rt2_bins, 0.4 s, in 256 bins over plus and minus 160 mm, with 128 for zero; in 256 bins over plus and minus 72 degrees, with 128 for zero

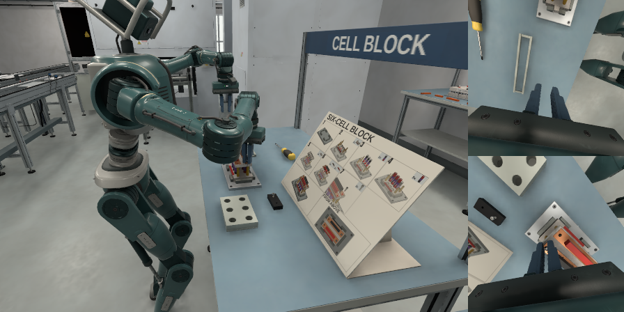R 401 -157 97, 0 0 -100, -83 55 0, 8. L 375 160 202, 0 0 -100, -100 0 0, 20. Base. Camera 208 -950 484, 16 89 -42, 98 -18 -1

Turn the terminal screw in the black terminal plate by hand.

0 128 129 128 128 128 90 202 128 128 128 128 128 128 209 128 128 128
